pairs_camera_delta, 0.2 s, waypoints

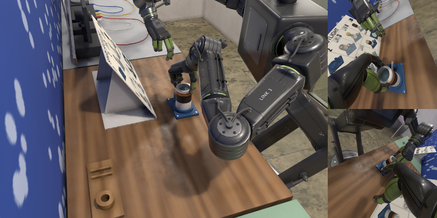R -6 -231 1123, 1 79 62, 59 50 -64, 76, tips 14 1 124, 23 92 125, 6 93 125, -10 40 66, -22 39 59. L 72 -81 993, 3 76 65, 69 45 -57, 51, tips 14 -12 124, 24 -78 125, 6 -78 125, -10 -43 56, -22 -42 51. Base. Camera 658, 0 -78 -62

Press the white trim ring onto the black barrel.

R: position x=+0 y=+0 z=+0 grip=-1 thumb thumb_x=+0 thumb_y=+0 thumb_z=+0 index index_x=+0 index_y=+1 index_z=-1 middle middle_x=+0 middle_y=+1 middle_z=+0 ring ring_x=+0 ring_y=+0 ring_z=+0 little little_x=+0 little_y=+0 little_z=+0 | L: position x=+0 y=+2 z=+1 grip=-15 thumb thumb_x=+2 thumb_y=-31 thumb_z=-6 index index_x=-2 index_y=+15 index_z=-3 middle middle_x=+0 middle_y=+13 middle_z=-3 ring ring_x=+0 ring_y=+0 ring_z=+0 little little_x=+0 little_y=+0 little_z=+0 | base forward=+0 left=+0 turn_left=+0.0
